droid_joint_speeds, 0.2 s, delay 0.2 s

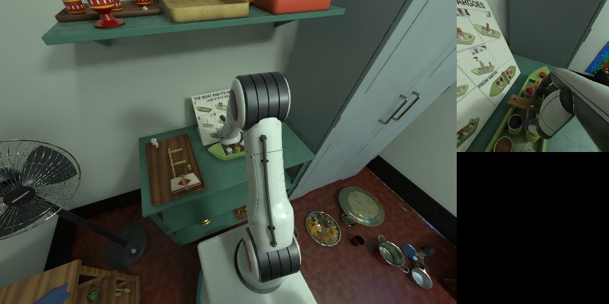R joints 7 29 118 -97 42 154, 640 -204 59, 40 -5 -91, 0 -100 5, 10, tips 24 44 154, 25 88 157, 9 64 91, -14 60 82, -31 59 74. Torso joints 505. Base. Camera 14 129 788, 61 -23 -76, -35 -94 0

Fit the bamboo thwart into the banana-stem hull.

[0.00, 0.02, 0.00, -0.02, 0.00, 0.03, 1.00, 0.000, 0.000, 0.000, 0.000, 0.000, 0.000, 0.000, 0.000, 0.000, 0.000, 0.000, 0.000, 0.000, 0.000, 0.000, 0.000, 0.000, 0.000, 0.00]
